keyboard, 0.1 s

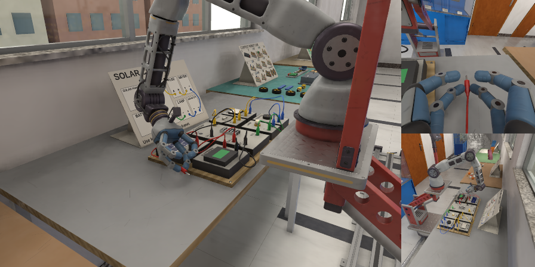R -51 375 717, 45 52 -73, -73 -24 -63, 22, tips 18 -20 130, 18 18 128, -18 10 147, -18 -14 146. Base. Camera 451, 0 37 93, 100 1 0

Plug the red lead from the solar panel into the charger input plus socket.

> a3 r6 w6 k1 q2 j4
